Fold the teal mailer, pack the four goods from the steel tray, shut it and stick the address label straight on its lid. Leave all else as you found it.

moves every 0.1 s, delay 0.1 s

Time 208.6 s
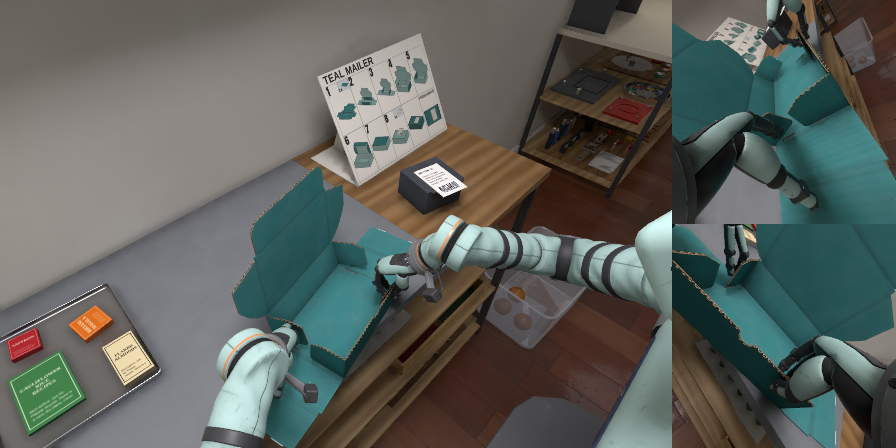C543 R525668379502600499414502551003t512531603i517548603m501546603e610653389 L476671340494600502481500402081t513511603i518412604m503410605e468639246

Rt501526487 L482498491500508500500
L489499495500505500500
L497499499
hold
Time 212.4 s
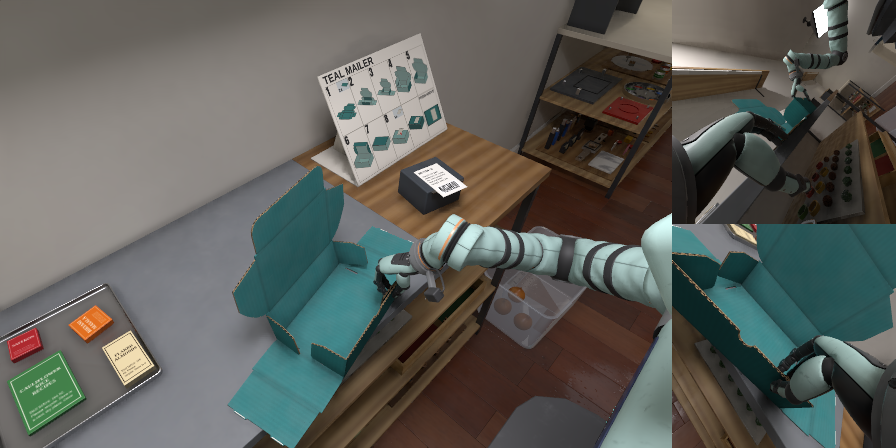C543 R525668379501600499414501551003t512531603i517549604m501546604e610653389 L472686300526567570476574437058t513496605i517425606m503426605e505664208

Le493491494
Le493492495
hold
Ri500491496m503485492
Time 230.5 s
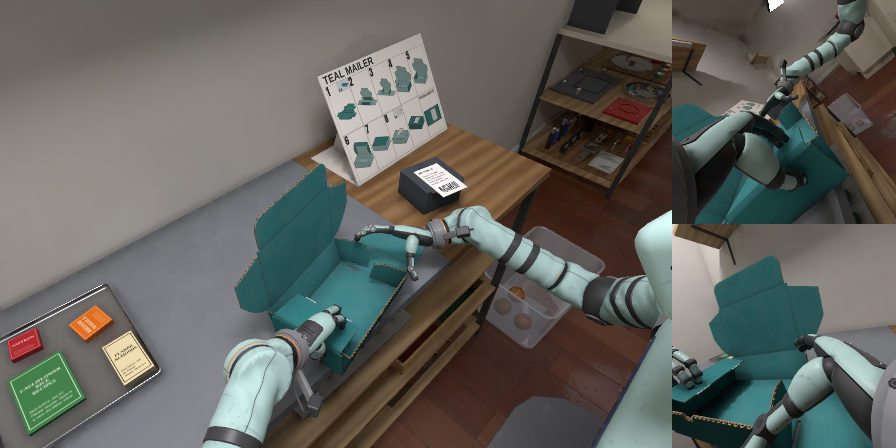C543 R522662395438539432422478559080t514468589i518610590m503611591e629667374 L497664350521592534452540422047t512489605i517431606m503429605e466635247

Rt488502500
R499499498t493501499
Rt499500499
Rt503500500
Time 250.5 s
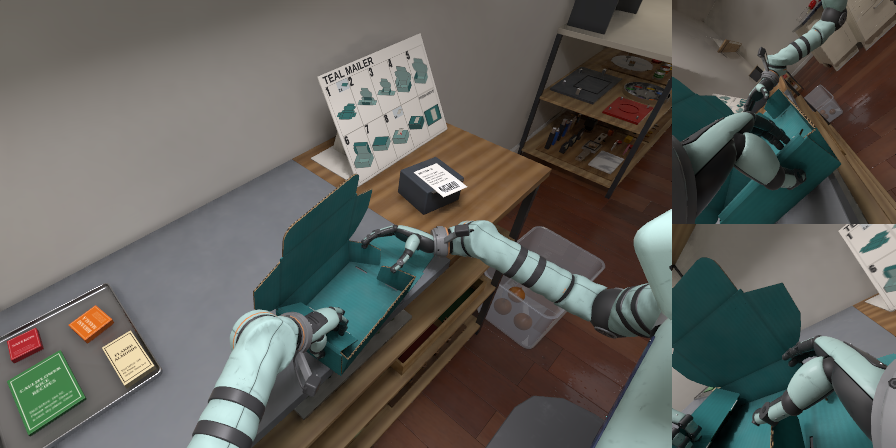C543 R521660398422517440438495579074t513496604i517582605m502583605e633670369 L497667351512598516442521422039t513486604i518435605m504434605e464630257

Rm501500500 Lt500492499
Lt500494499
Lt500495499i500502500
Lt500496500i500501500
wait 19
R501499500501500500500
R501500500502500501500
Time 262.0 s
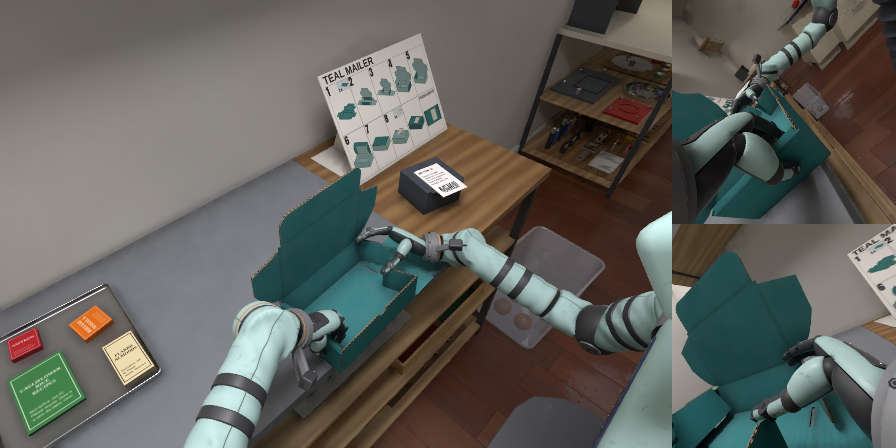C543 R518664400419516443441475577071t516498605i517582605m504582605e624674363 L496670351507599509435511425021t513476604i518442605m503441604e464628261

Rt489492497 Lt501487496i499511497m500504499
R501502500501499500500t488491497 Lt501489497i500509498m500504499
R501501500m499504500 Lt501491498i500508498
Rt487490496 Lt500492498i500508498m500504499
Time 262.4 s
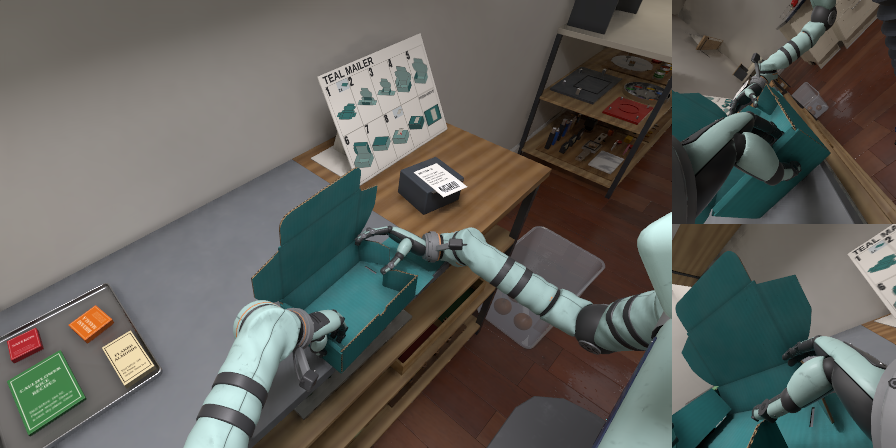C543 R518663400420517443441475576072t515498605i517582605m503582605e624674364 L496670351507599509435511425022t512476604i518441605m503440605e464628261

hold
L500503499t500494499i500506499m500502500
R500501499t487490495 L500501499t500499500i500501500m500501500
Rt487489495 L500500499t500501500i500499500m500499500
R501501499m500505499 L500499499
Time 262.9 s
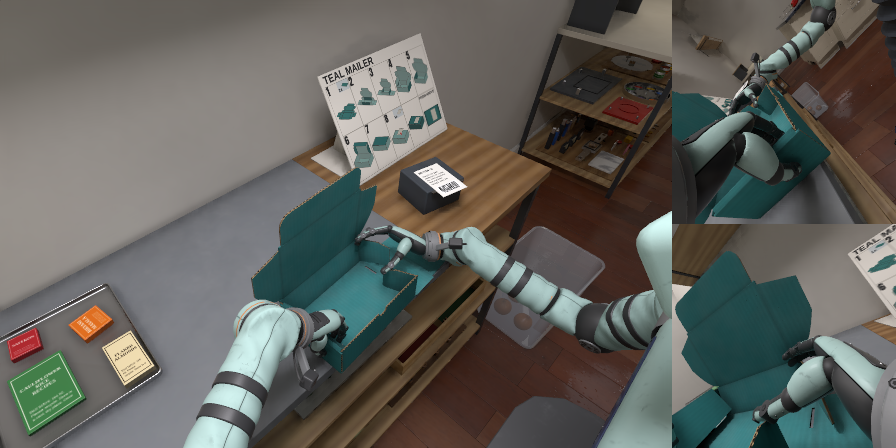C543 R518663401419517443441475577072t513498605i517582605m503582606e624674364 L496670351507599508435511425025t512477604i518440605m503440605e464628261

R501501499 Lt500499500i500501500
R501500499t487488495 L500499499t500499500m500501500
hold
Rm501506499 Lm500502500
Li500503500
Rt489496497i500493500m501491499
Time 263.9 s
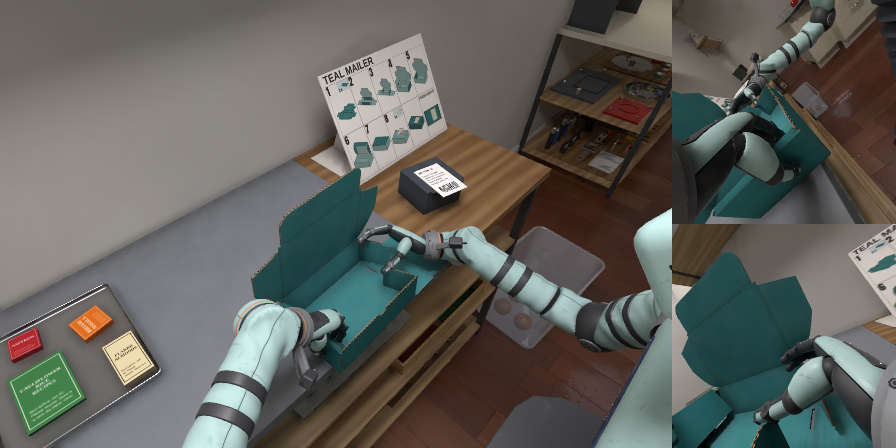C543 R518663401420517443440475576061t512497605i517573605m504569605e624674364 L496670351507599508435511425025t512477604i518439605m503439605e464628261

Lt501502500i500502500m501501500
Lt501498500m500501500
Lt501494499i500505499m500502500
Lt501489497i500508498m500504499
Lt501491498
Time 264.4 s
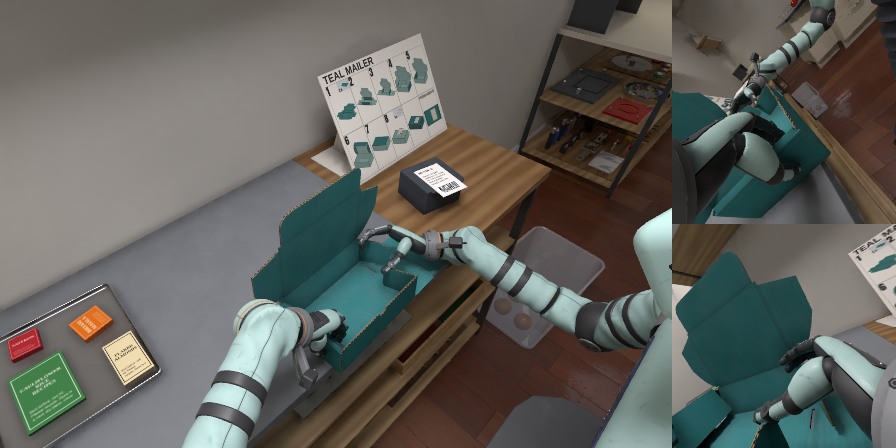C543 R518663401420517443440475576060t512497605i517571605m504569605e624674364 L496670351507599508435511425024t513476603i518440605m504439605e464628261

Lt500493499i500506499
Lt500495499
Lt500496500i500504500m500502500
R501501499501501501500 Lt500497500i500503500m500501500
R502500499502503502500 Lt500499500i500501500
R503500499503504502500 Lt500500499i500500499m500499500
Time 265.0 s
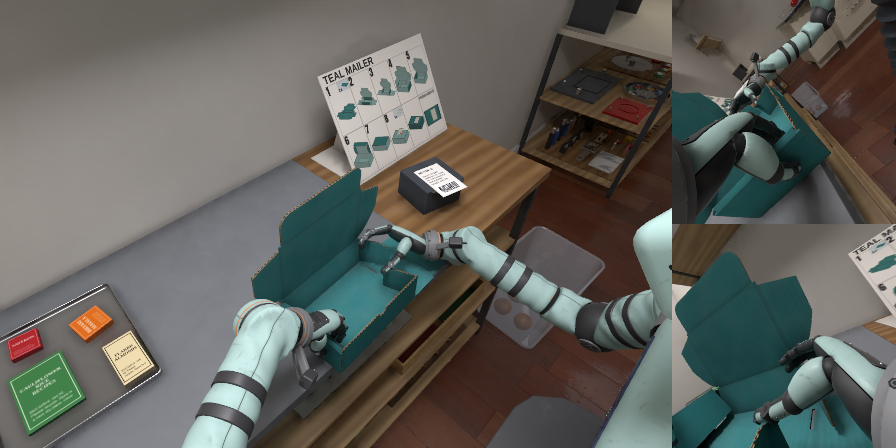C543 R518663401419517444441475577060t512497605i517571605m504568605e625674363 L496670351507599508435511425024t513476604i518440605m504439605e464628261

R503501499503505502500 Lt500501500i500499500
R502501499503505502500 Lt500501500
R503500499503505502500
R503500499503505502500
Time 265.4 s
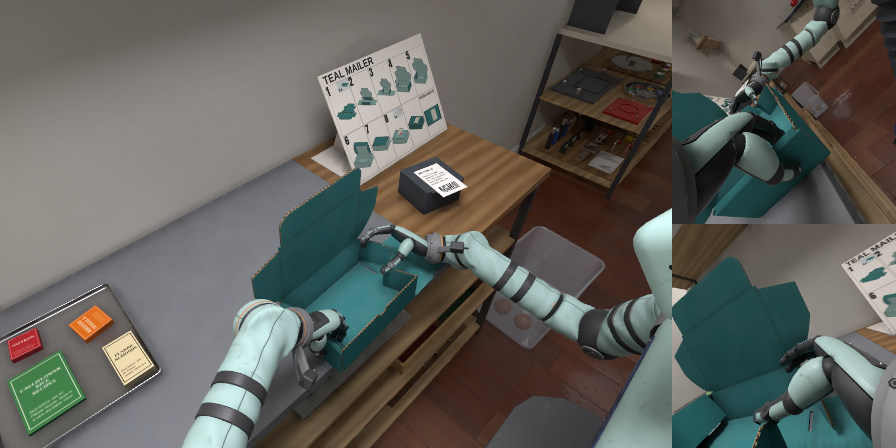C543 R518662401415517450448471580060t512497605i517571605m504568605e625676360 L496670351507599508435511425027t513477604i518438605m504438605e464628261

R503500499503505502500
R504500500503506502500 Li500501499
R504501500502506502500 Lm500500499
R503501499501506501500
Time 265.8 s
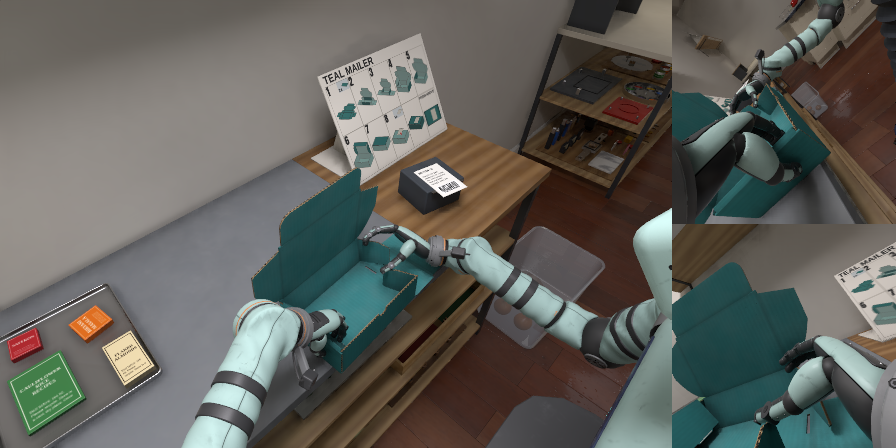C543 R519662402411516458455468583059t511497605i517571605m504568605e626677356 L496670351507599508435511425027t513477604i518438605m504438605e464628261

R503501499501506500500
R503501500501505500500
R503502500499503500500 Li500502500
R502502499498502500500
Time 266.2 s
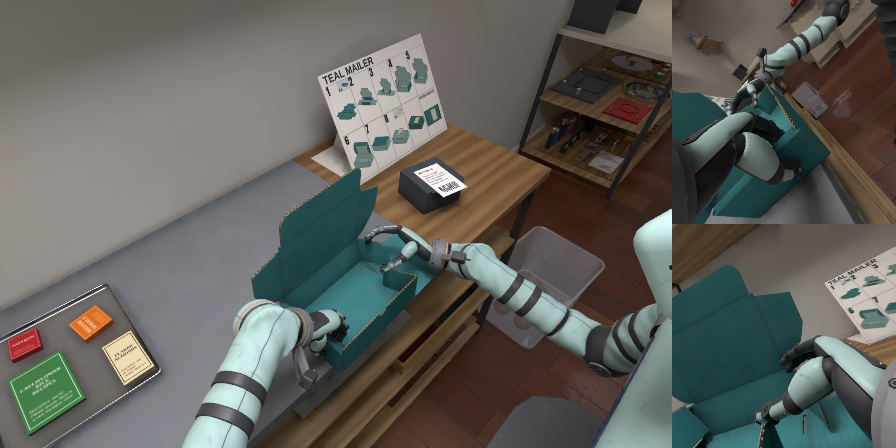C543 R520662402408516465462469587059t511498605i517571605m504568605e626678353 L496670351507599508435511425027t513478604i518438605m504437604e464628261

R502502499
R502501499501501500500 Lm500501501
hold
hold
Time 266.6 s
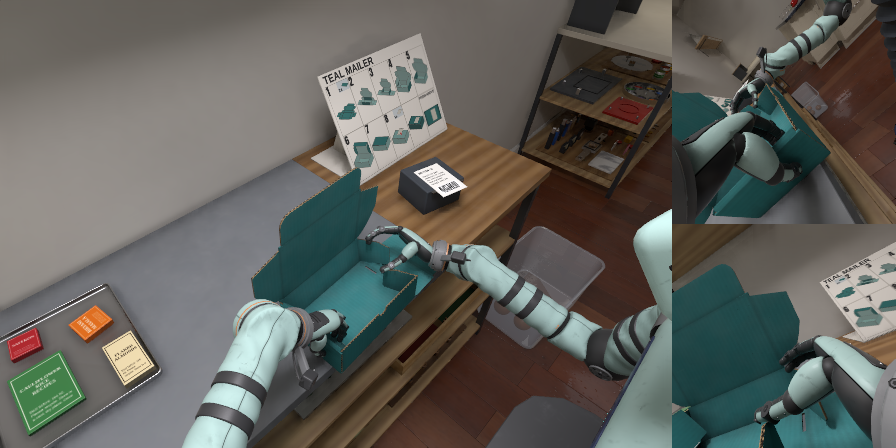C543 R520662402407516467463471588059t512498605i517571605m504569605e626678352 L496670351507599508435511425027t513478604i518438605m504438605e464628261

R501502499500500500500 Li500502500
R501502499499500499500 Lm500501500
R502502500499500499500
R502502500499500500500 Li500502500
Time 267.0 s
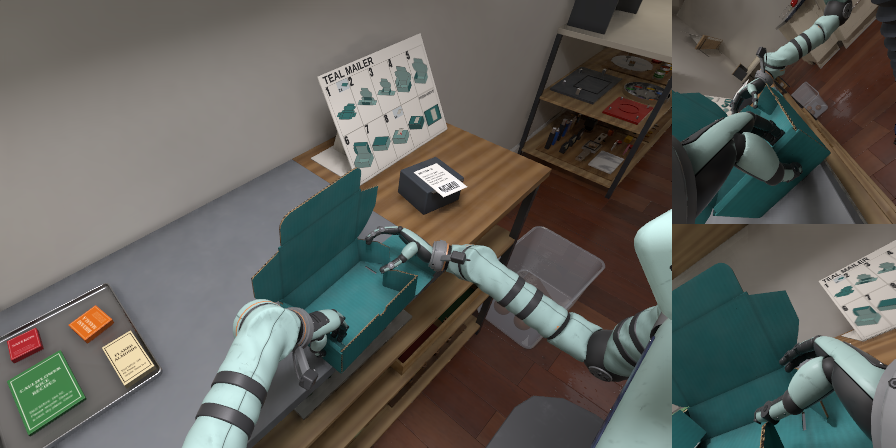C543 R520663402407516467463473589059t512498605i517571605m504569605e626678352 L496670351507599508435511425027t513478604i518438605m504438605e464628261

hold
R501502499
Li500502500
hold
Ri500493500m499494500 Lm500501499
Ri500489500m499491501
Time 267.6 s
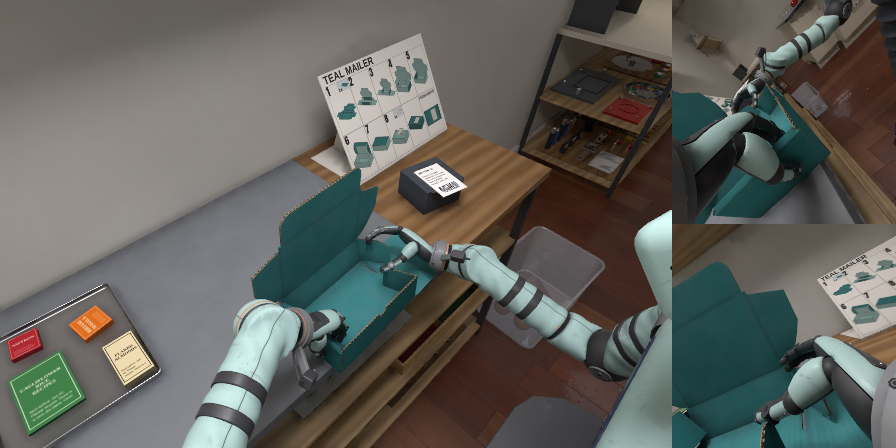C543 R520663403407516466463474589059t511498605i517571605m504569605e626678352 L496670351507599508435511425027t513478604i518438605m504438605e464628261

hold
Rm499495501
R502502499500500499500m499500501 Li500502499
Rt491493497m499503501 Lm501501500
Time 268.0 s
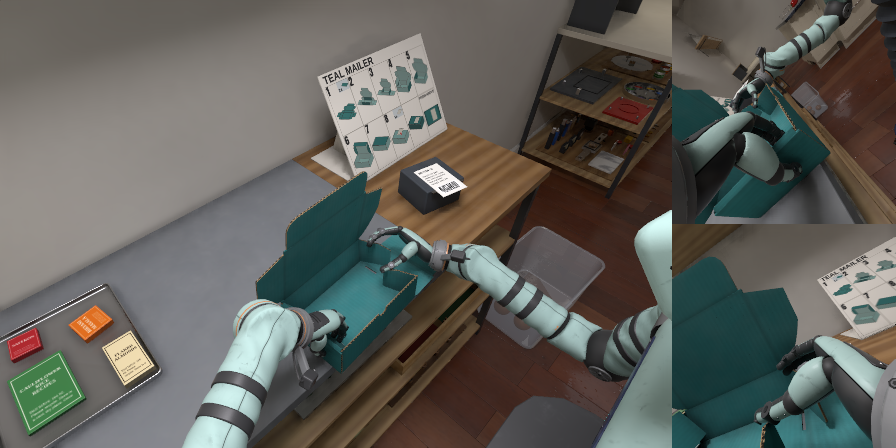C543 R520663403407516467463474589051t511498605i517560605m504562606e626678352 L496670351507599508435511425026t513478604i518439605m504438604e464628261

Rt492492497
hold
hold
Lt500499499
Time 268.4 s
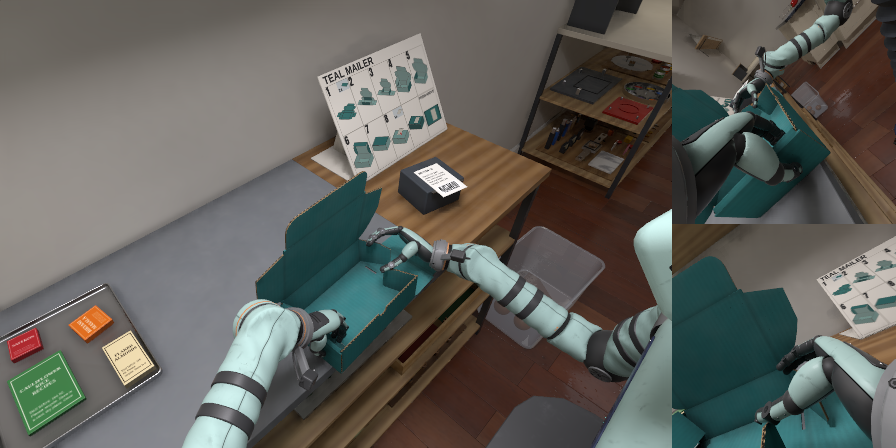C543 R520663403407516467464474589052t511498605i517560605m504565607e626679352 L496670351507599508435511425026t513478604i518439604m505439604e464628261

Lm499500500
hold
Li499501500
L501499500499500501500
L501500501498500502500t501487497i500508499m500504500
L502501501496500503500t502477492i500516496m500508498
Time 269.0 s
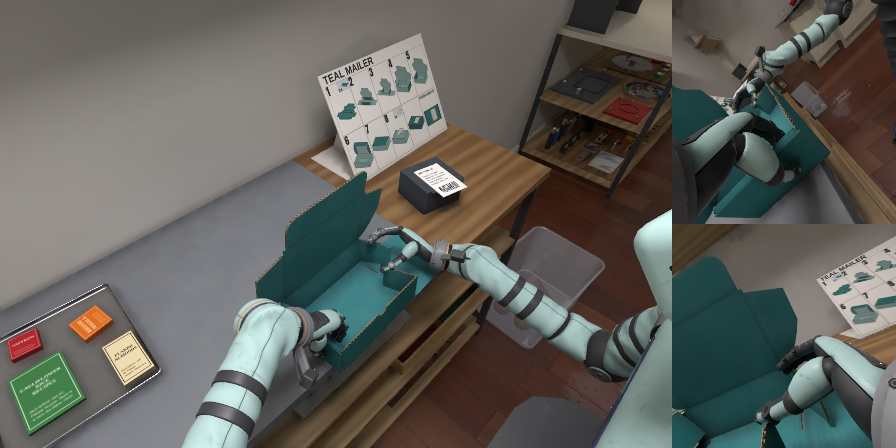C543 R520663403407516467464474589052t511498605i517560605m504565607e626679352 L496670351506600507435509425024t513476603i517440605m504439604e464627262

L504501502495500504500t503474490i500517495m500509498
R501502499 L505500503496500504500t503476490i499516495m500508498
Lt502482493
Lt501485494i499512496
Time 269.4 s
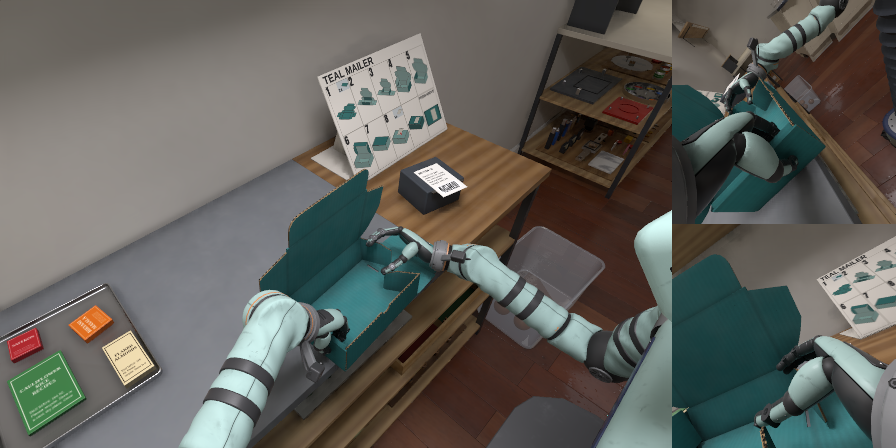C543 R520663402407516467463474589055t510495604i517560605m504566607e626679352 L497671351501600501434501425010t514468602i517446604m504445604e464625265

Lt500489496i500508498m500502499
Lt500494498i500504499m500500501
Lt500495498
L501501501t500494498i500506499m500501500
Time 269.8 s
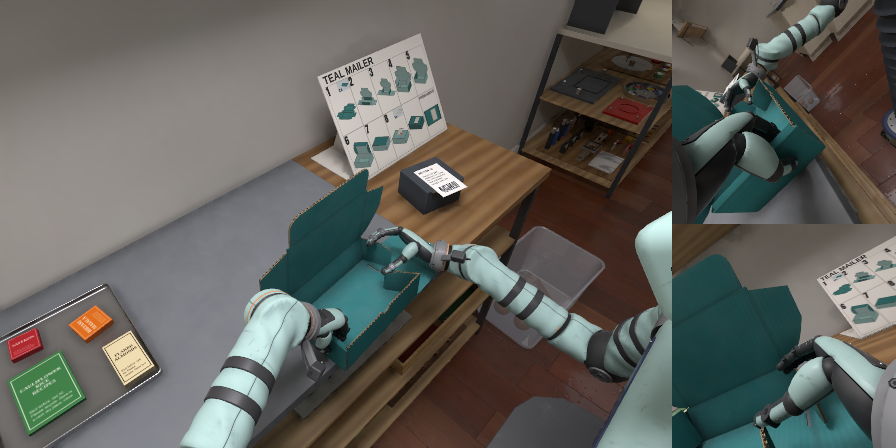C543 R520663402407516467463474589055t510495604i517560605m504566607e626679352 L497671351501600501434502425012t513470602i517445604m504444605e464625265

L501504501t500491498i500508498m500504499
L501505501t500490497
L500506501t500488497
L500507501t500490497i500505499m500501500
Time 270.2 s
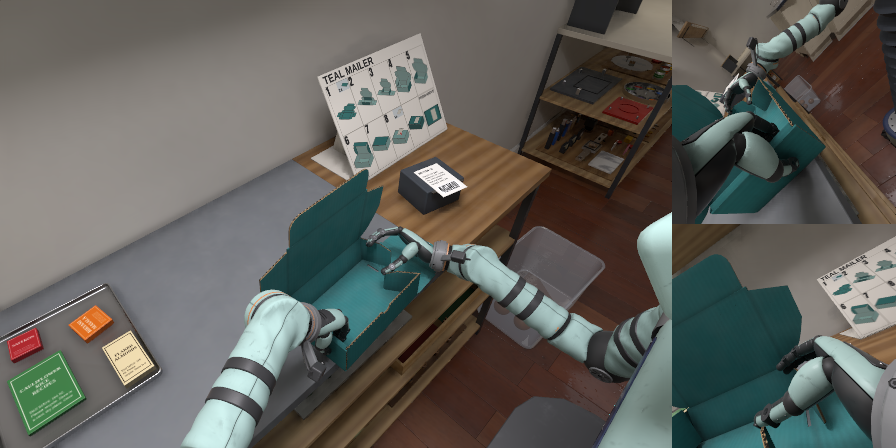C543 R520663402407516467463474589055t510495604i517560605m504566607e625679352 L497671351501600502434502425010t513470603i518448604m504447604e465626265

L500508501t500492498i500504499
L501509501499500501500t500493498i500503500
L501508501t500494499i500502500m500499500
L501507501t500495499
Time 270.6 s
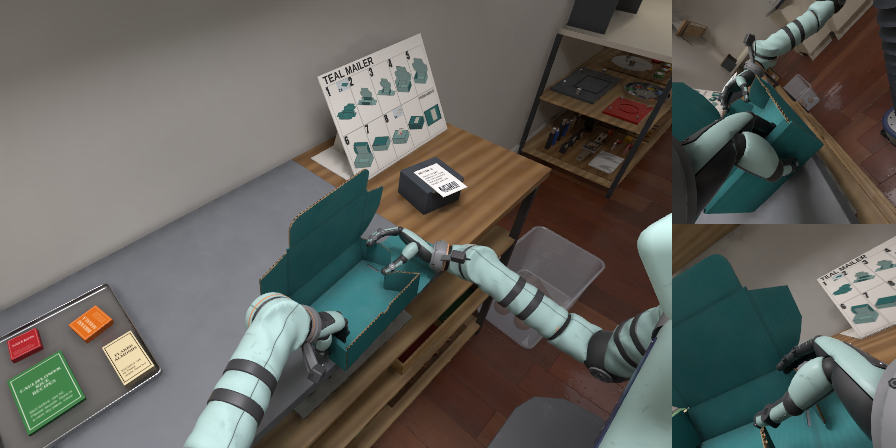C543 R520663402407516467463474589055t510495604i517560605m504566607e625679352 L497674352500600501434501425012t513471603i518447605m504446604e465627265

L501506500t500497499i500501499
L501506500t500498499i499500500m500499500
L501506500t500499499
L501504500t500496499i500502500
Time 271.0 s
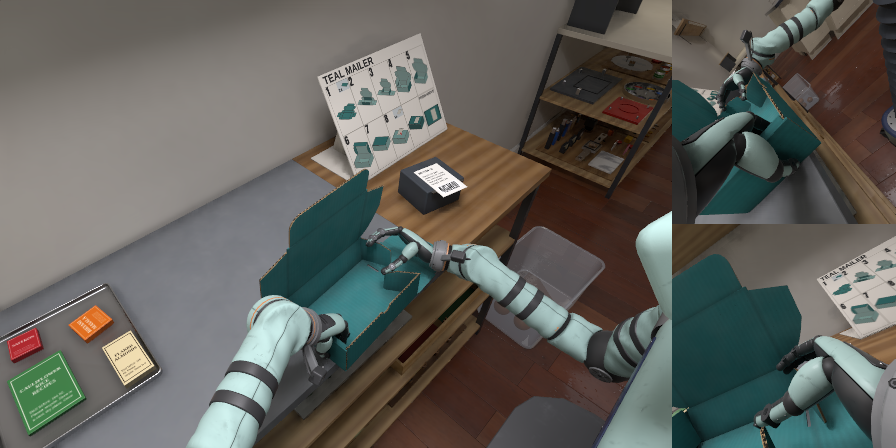C543 R520663402407516467463474589055t510495604i517560605m504566607e626679352 L497676352500600501434501425015t512472604i517445605m504444604e465628266

Lt501491498i500505499m500502500
Lt501487496i500508498m500504499
hold
Lt501489497
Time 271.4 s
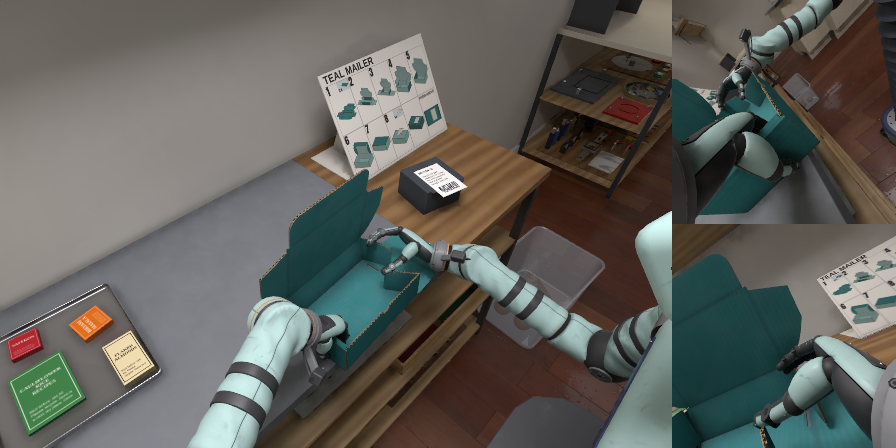C543 R520663402407516467463474589055t510495604i517560605m504566607e626679352 L497676352500600501434501425012t512471603i517447605m503446604e465628265

Lt501492498i500504499m500501500
Lt501491498
L501501500t502482493i500510497m500504499
Lt503474488i500516494m500508497
L500501499t503474487
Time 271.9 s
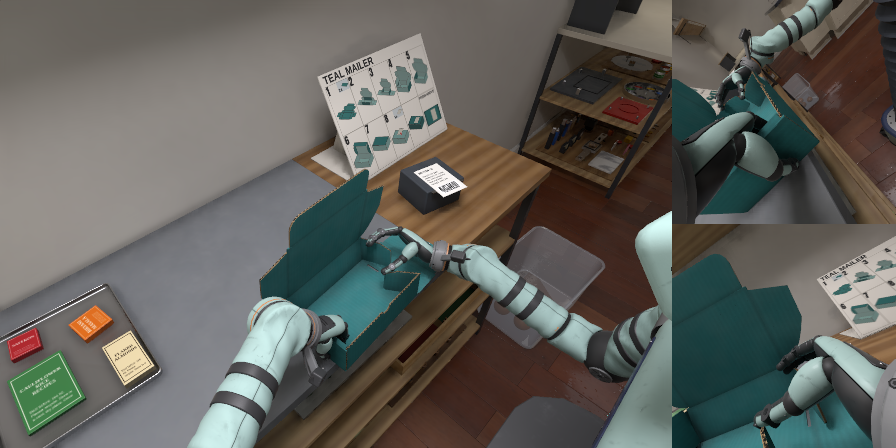C543 R520663402407516467463474589055t510495604i517560605m504566607e626679352 L497676352500600501434501425009t513469603i518448604m503447604e465628265

Lt503476488i499516493m500508497
Lt502479490i498516493
Lm501508497
Lt503479489
hold
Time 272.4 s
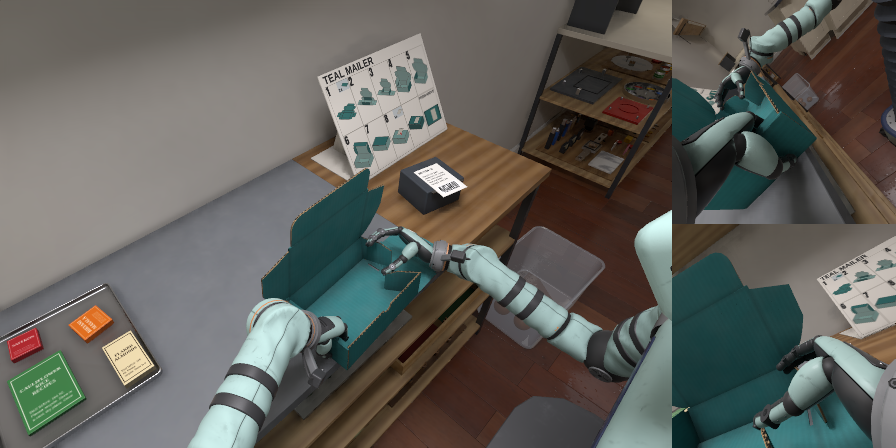C543 R520663402407516467463474589056t510494604i517560605m504566607e626679352 L497677351500600501434501425003t513465602i517449604m504449604e465628265

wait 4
L501501500
hold
L501502500
L501503500
L501504500
L501505500
L500505500
L500506500
hold
hold
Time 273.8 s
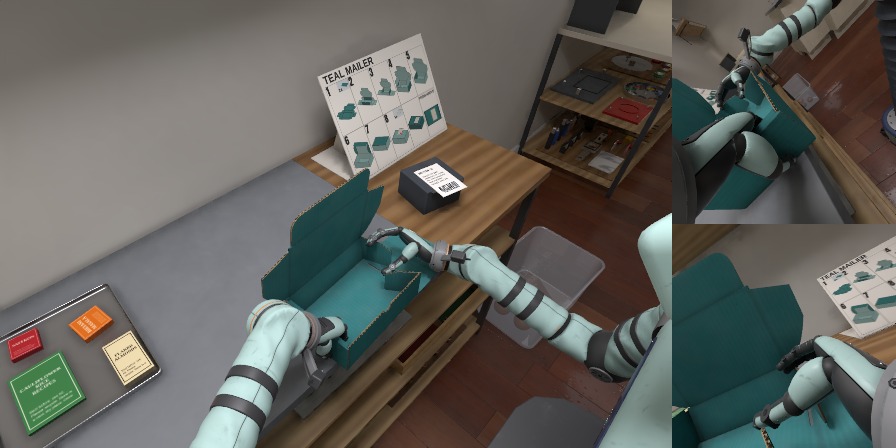C543 R520663402407516467463474589056t510494604i517560605m504566607e625678352 L497677351500600501434501425003t513465602i517449604m504449604e466629265

R501501500498500499500
R501499500493500497500
R501498500489500496500
R501498501487499495500t497495498
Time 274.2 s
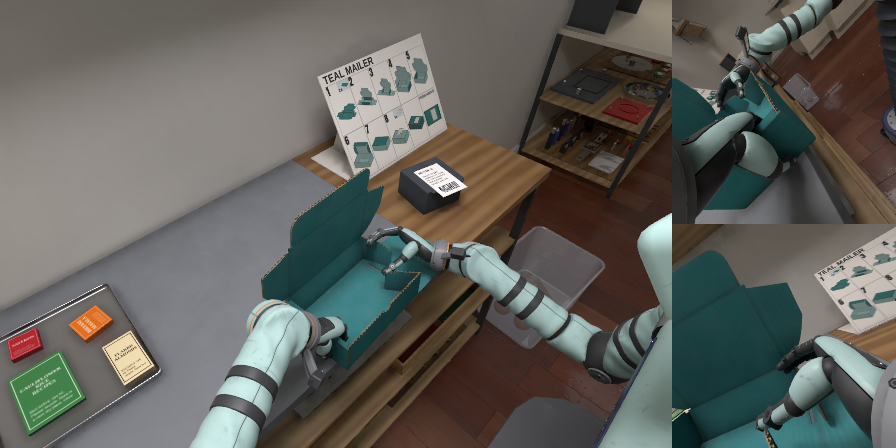C543 R520662402408516465463484591058t505493603i517560605m505567607e624679351 L497677351500600501434501425003t513465602i517449604m504449604e466629265

R501500501489499495500t500497499
R500502501492500496500t499499499
R500502500494500498500
R500500500502500501500 L500499501500500500500
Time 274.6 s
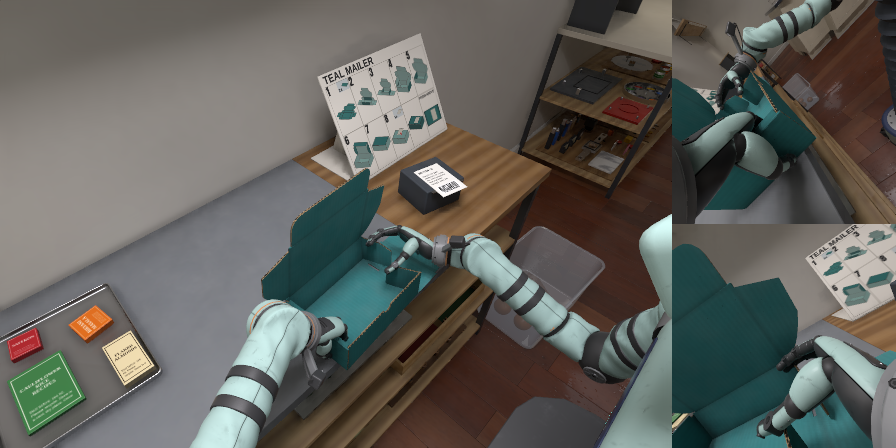C543 R520662402409517463462496592061t504490602i517560605m506568607e623679351 L497677351500600501434501425003t513465602i517449604m504449604e466629265

R500500501 Lt503480490i500516493
hold
hold
hold
hold
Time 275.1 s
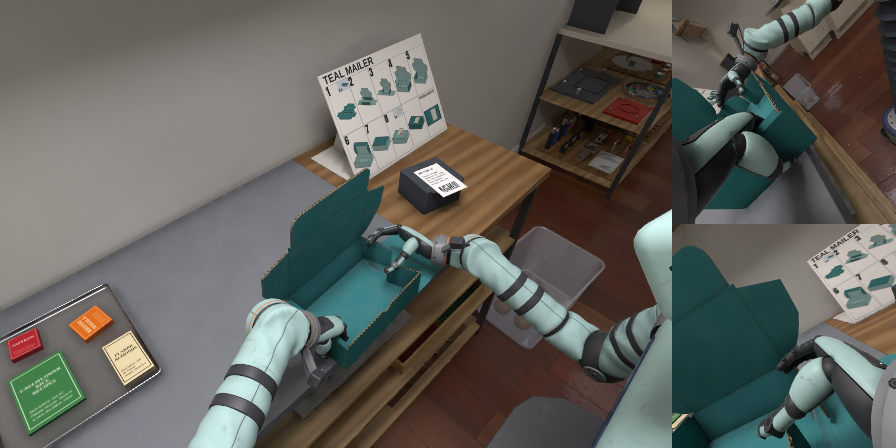C543 R520662403408517464462492592060t503490601i517560605m505566607e623679351 L496677352500600501434501425003t513465602i519450604m504449604e465629265

R501502499
hold
R502502498
hold
R502502498
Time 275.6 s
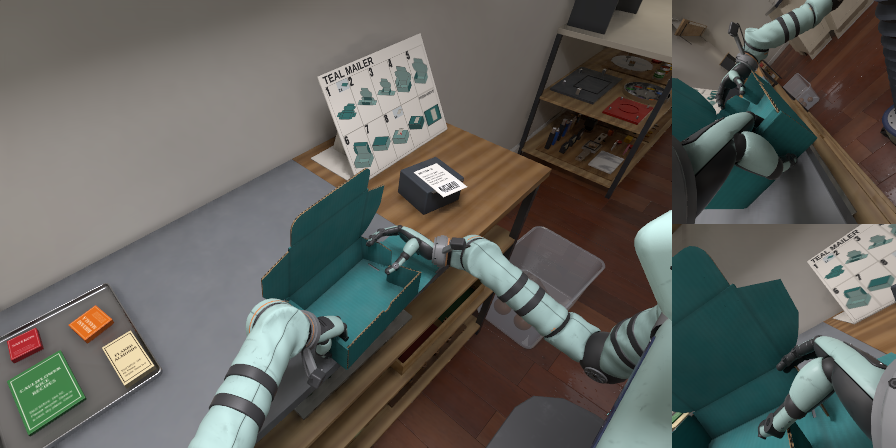C543 R520662402408517464462492592061t503490601i517560605m505568607e624679351 L496677352500600501434501425003t513465602i519450604m504449604e465629265

R503502497
R503502497
R503502498
R502502498
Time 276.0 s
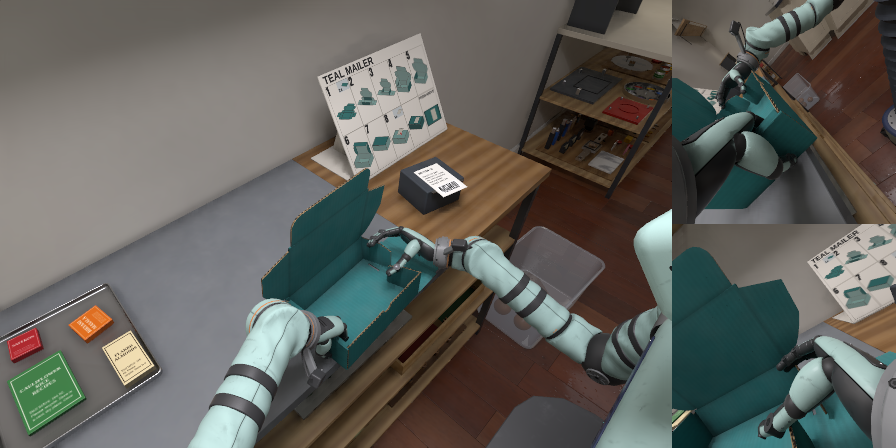C543 R521662401408517463462492592061t503490601i517560605m506569607e625679350 L496677352500600501434501425003t513465602i519450604m504449604e465629265

R502502497
R503502497
R503502498
hold
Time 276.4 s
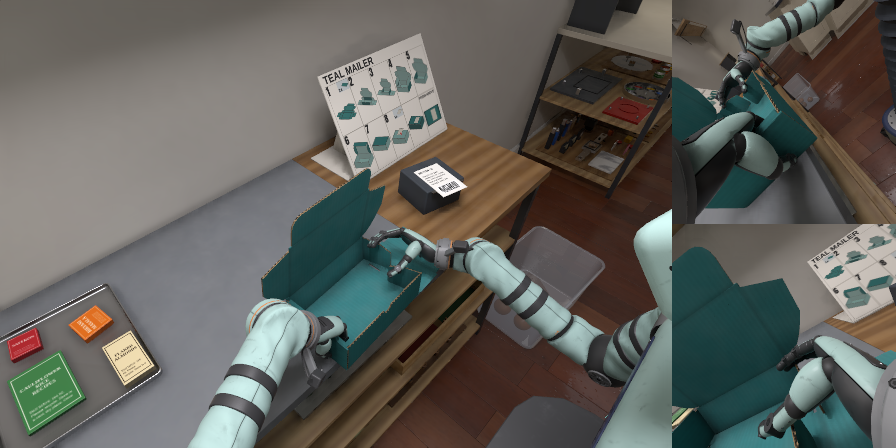C543 R521662400408517463462491592062t503490601i517560605m506570607e625679350 L496677352500600501434501425004t513465602i519450604m504449604e465629265

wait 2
Lt501489496i498508497m500504498
Lt500499500i500501500m500501500
Lt500499500
Li501501500m500501500
hold
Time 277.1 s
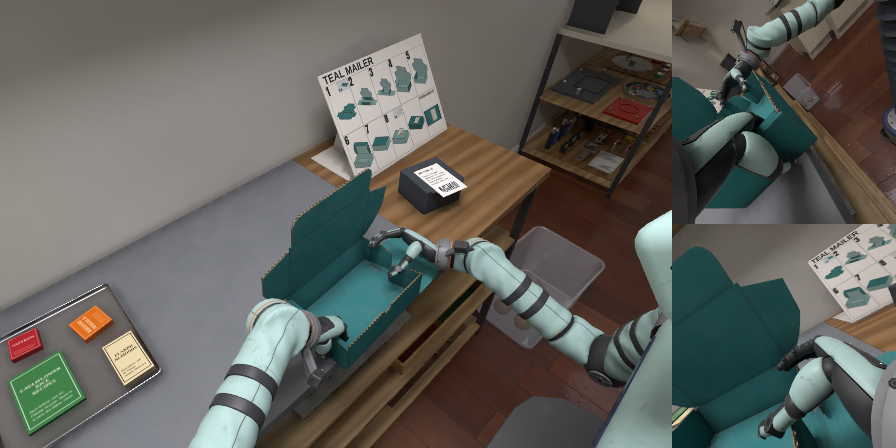C543 R522662400408517463462491592062t503490601i517560605m506570607e625679350 L496677352500600501434501425006t513468603i519449605m504448604e466629265

hold
R501503499
R501504499
R502504499 Lt500496498i499502499
R502504499 Li499503499m500502499
